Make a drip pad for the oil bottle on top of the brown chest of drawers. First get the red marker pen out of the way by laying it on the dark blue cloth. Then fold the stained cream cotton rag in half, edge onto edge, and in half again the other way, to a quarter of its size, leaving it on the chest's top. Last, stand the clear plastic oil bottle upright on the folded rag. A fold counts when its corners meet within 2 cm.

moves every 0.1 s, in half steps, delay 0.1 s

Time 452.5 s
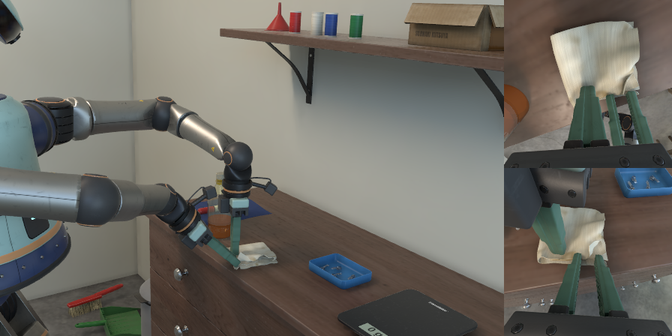C516 R497644556568570524534500406020e439581476 L496645567500600499525500403000e447572618

L500480500
R501502498 L503472499
R501496498 L503470499
R501488498 L500474500
R498480499 L498480499
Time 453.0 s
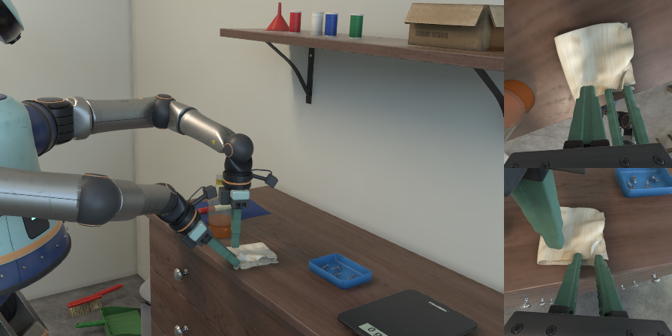C516 R497644556567570524534500406020e439581475 L496639567500600500525500403000e447570618

R493478496
R491480492 L500498500
R494488494
hold
R500500500
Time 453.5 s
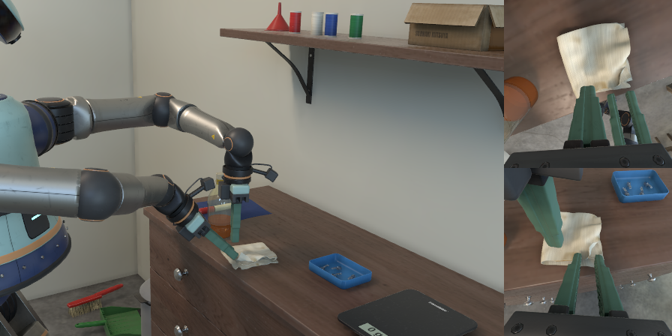C516 R496639555567570524534500406020e440578473 L496637567500600500525500403000e446569619

hold
R500500500500500500480 L500500500500502500540
L502500501500510500540
L503498502500520500540
R501502498 L505496503500528500540
R501502498499500497500 L507496504498534499540
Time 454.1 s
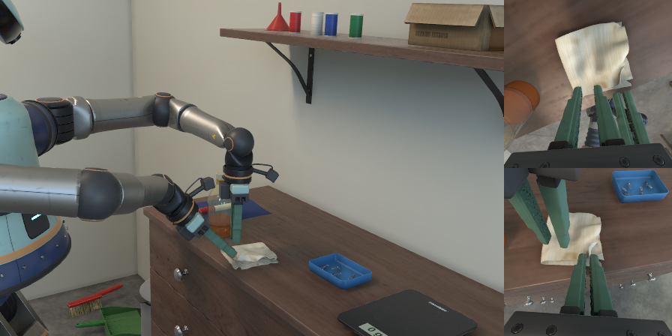C516 R496639555567570524534500406000e440578473 L497636568499600500515500401027e447569618

R501502498 L507496504498534499539
R501502498 L506498506500534500500
L506498506500534500500
R503500499 L505498503501534498500e502492501
R503500499 L504498505501532498500
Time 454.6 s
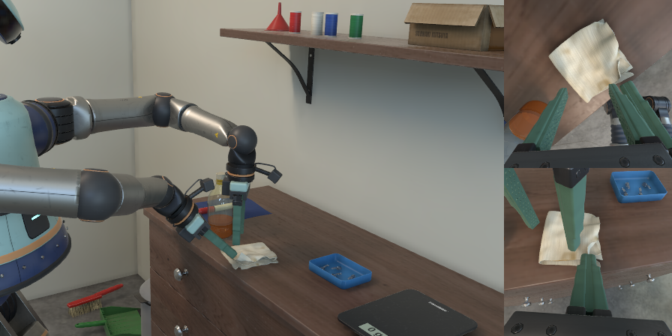C516 R496639554568569524534499406000e440578473 L498636569500600500485500401067e447569618

R501502498 L507500504500534500500
L509502505500534500500
R501502498 L507502504498534499500
L506502506498532499500
R501502498 L506502506500532500500
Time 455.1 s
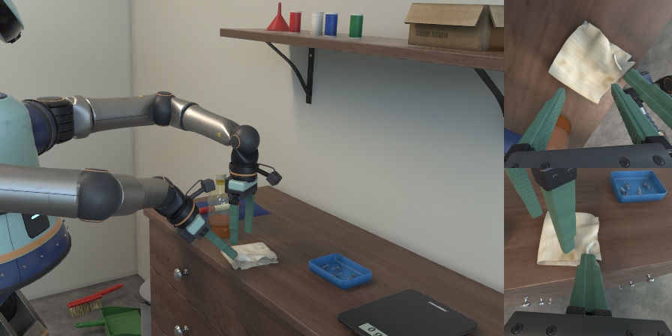C516 R497640554568569524534499406000e440578473 L500636570500600500454500411070e447569618

L507502504500534500500
R503502499 L507502504500534500500
L508502507500534500500
R501502498 L508504507500534500500
R502504497 L509512505498532499500
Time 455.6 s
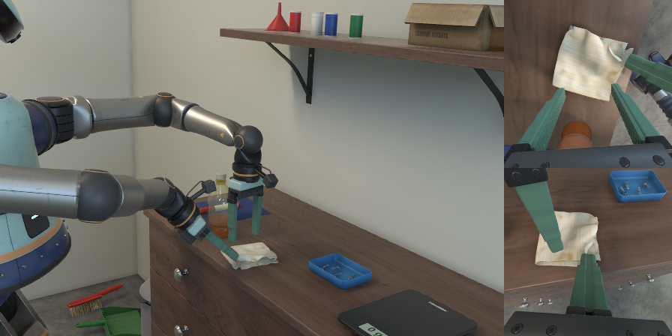C516 R497640554568569524534499406000e440578472 L502636571500600500426500432070e447569617

R504506498 L507518504498530499500
R503506499 L506518506501526498500
R501504498 L504514505501520498500
R501502498 L502508501500510500500
hold
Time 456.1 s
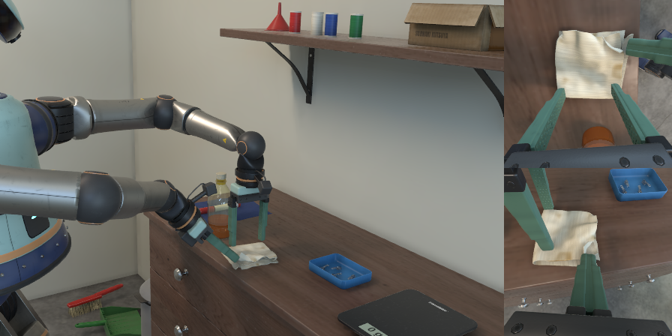C516 R498641553568569524534499406000e440579472 L504640573500600500412500452070e448571617

L500500500
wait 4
R499498502
hold
R500500500
hold
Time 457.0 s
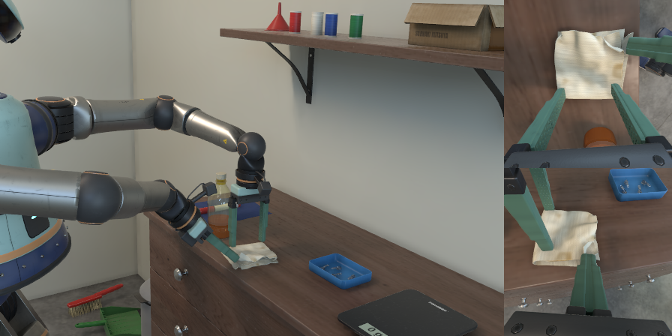C516 R498641553568569524534499406000e440579472 L504640573500600500412500452070e448571617

hold
R501506498 L500510500
R501514498 L500520500
R501516498 L500522500
R500512500 L500518500
R499508502 L500512500
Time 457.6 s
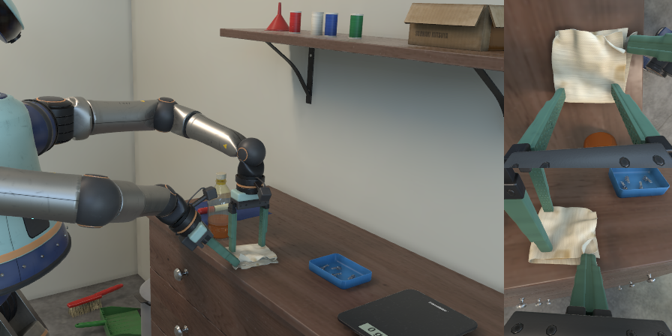C516 R498644553568569524533499406000e440581472 L504644573500600500412500452070e448572616

R499508502 L500510500
L500508500
L500508500
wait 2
L499508502500506500500
L498508503500510500500
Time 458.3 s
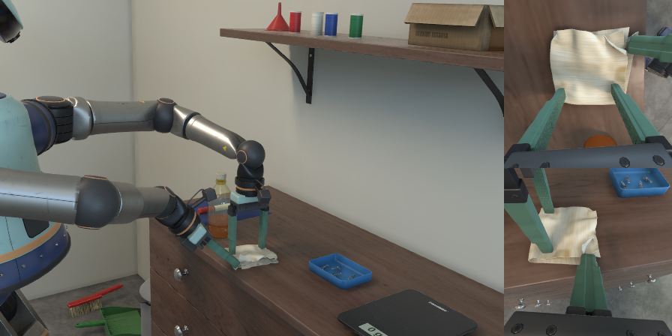C516 R498644553569569524533499406000e440581473 L504645572500600500412500452070e448573616

L497508505499512502500
L497508505499512502500
L498508508500512500500
L498508508502510501500
L497508505501508503500
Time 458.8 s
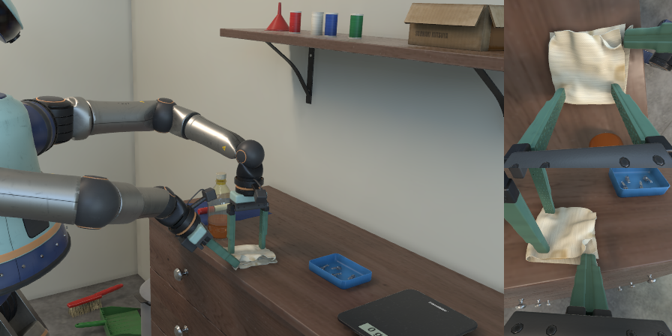C516 R498644553569569524533499406000e440581473 L504645573501600500408501461070e447573617

hold
hold
L498508503500500500500
hold
hold
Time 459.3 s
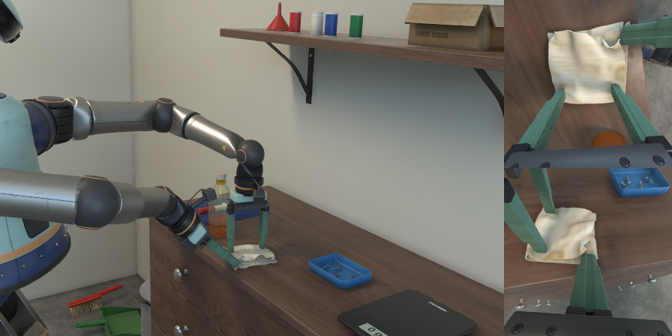C516 R498644553569569524534499406000e440581473 L503645573501600499407501464070e447573617

L498504503
L498498503
L499490502
L500480500e503484499
R500502500 L500472500
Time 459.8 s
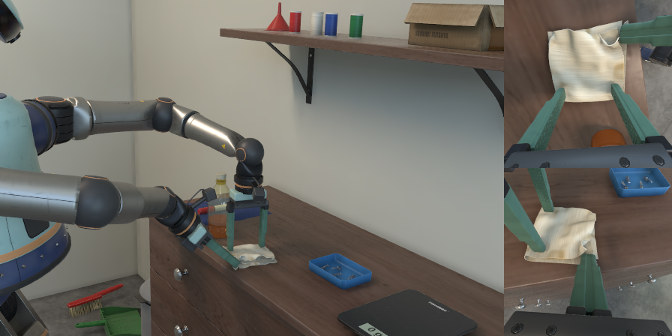C516 R498644553569569524533499406000e440581473 L503643574500600500407500464070e447571618

R498496499 L502470501
R497490498 L502472501
R495486497 L501472498
R489484491 L498484499
R483484486 L500496500
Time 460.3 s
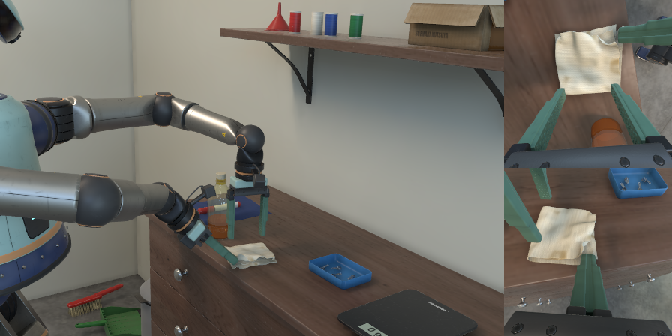C516 R496641552568569524534499406000e441579471 L503636574500600500407500464070e447568618

R490488490
R497496498
hold
hold
hold
R500496500500496500500 L502500501500490500460
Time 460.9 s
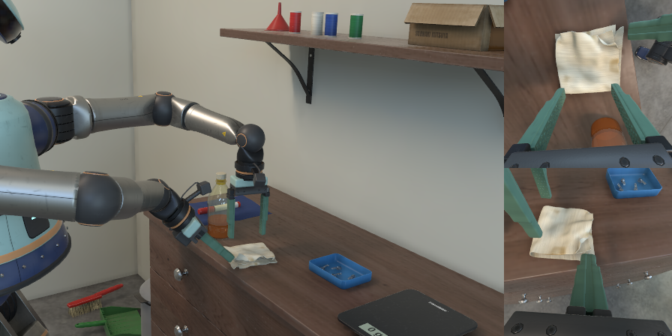C516 R495640551568569524534499406000e441578469 L503636574500600500407500464070e447568618

R500492500500492500500 L505498503500478500460
R502488501500488500500e504484489 L507496504500470500460
R501484503500486500500 L508496502502466501460
R501484503502486501500 L510498503502464501460
R501486503502486501500 L509498505500464500460
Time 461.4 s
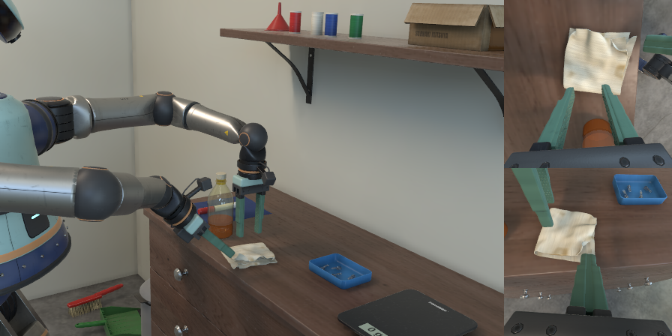C516 R495637551566569530542499409000e442575466 L505635574500600500418500443037e447568617

R505490507500484500500 L507500504500466500500
R507492511500482500500 L507502504500466500500
R509492512500482500500 L510504503500464500500
R510492515500480500500 L510504503500466500500
R509494517500480500500 L509502505500466500500
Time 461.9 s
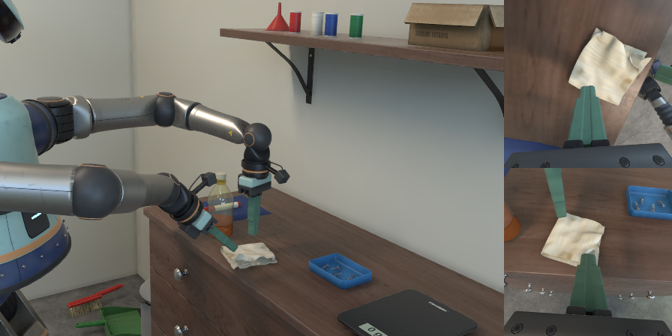C516 R496634554560569541556500417000e442573463 L507635576500600500442500419000e448569616

R510494515500480500500 L509502505500464500500
R510494515500480500500 L508504502500464500500
R510496515500482500500 L508504502502466501500
R511500518500482500500 L509506505502466501500
R511506518500482500500 L507510504500466500500
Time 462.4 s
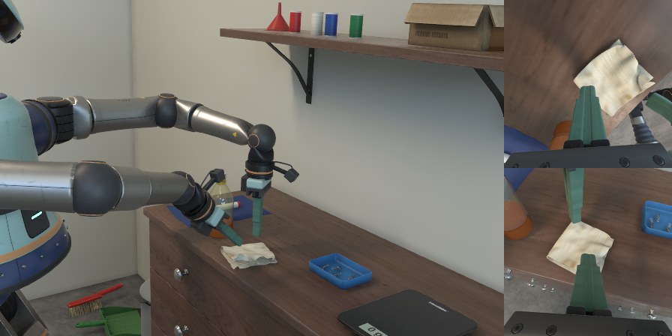C516 R499633558551569551571500429000e443572463 L510636577500600500472500404000e449569615

R511510518499482502500 L506510501500466500500
R511510518500482500500 L506510501500466500500
R512510519500482500500 L506512501500466500500
R512512516500484500500 L505512503500468500500
R507522513501490498500 L503516502500478500500
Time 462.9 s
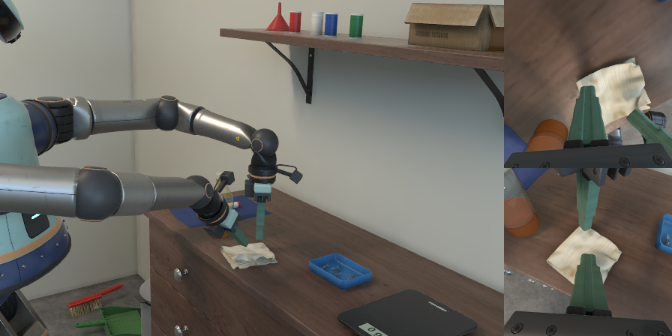C516 R502636563541570559582500443000e441577469 L511640577500600500507500400000e450571614

R505534507501496498500 L502520501500490500500
R502524504
hold
R500500500 L500500500
hold
L500502500
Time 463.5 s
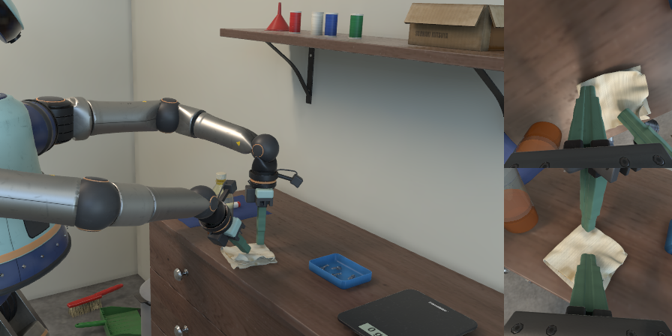C516 R503640564540569560583500445000e440581471 L512642577500600500511500401000e450572613

R500504500 L498506499
R500506500 L498512499
R500506500 L498514499
R500506500 L500510500
R499506497 L500508500
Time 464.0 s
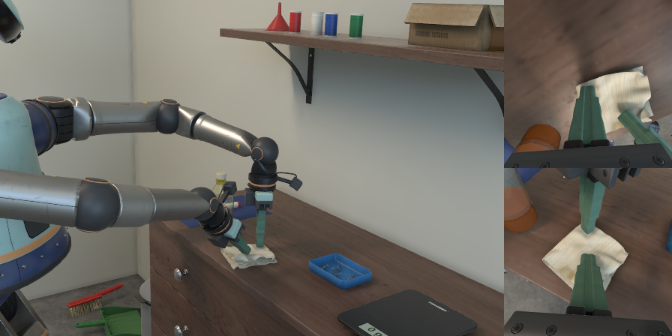C516 R503641565540569560583500445000e440582471 L511644577500600500511500401000e450573613

R498506492 L500508500
R496504486
R493502484
R491502483
R494504483
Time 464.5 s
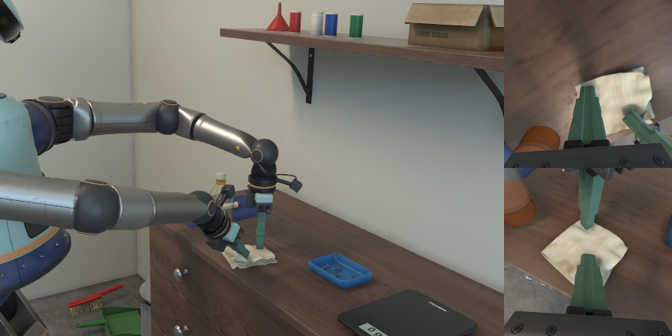C516 R502643562540569560583500444000e441581467 L511645577500600500511500401000e450573613

R494504483e505490480
R494502483e505488482 Le503494499
R493502484
R494502485
R495500488
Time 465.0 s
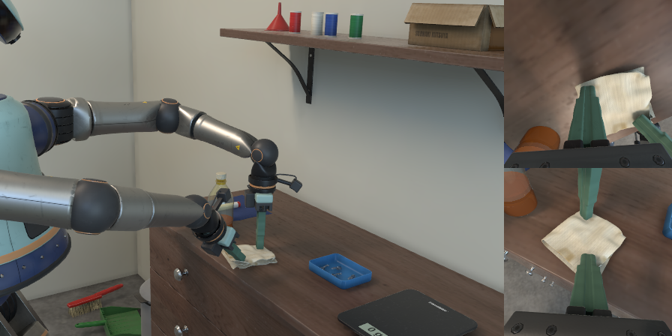C516 R500643557540569560583500444000e442579462 L511645577500600500511500401000e451572613

R497500489
hold
R498502499
hold
hold
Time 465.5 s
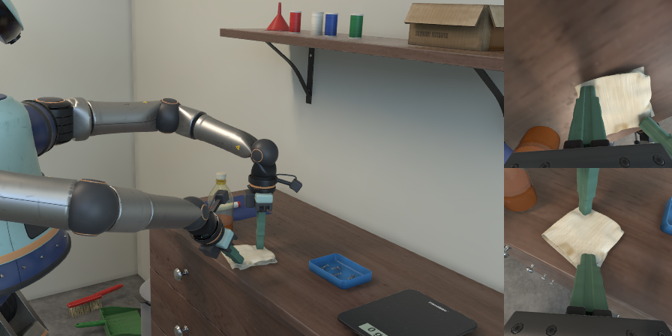C516 R499643555540569560583500445000e442579460 L511645577500600500511500401000e451572613

R500492500
R500484500
R499476497
R496472491
R488474480
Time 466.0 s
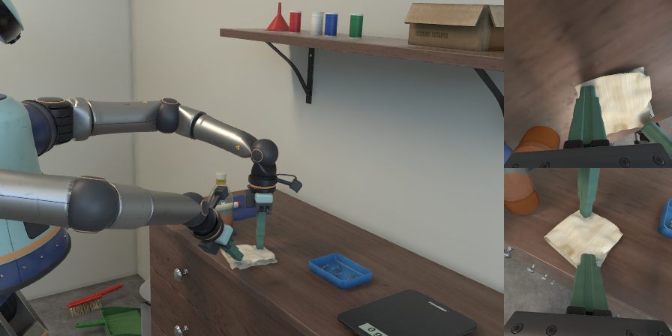C516 R499640555540569560583500445000e442577459 L511645577500600500511500401000e451572613

R482480471
R478488467
R478494467
R486500480
R495502493
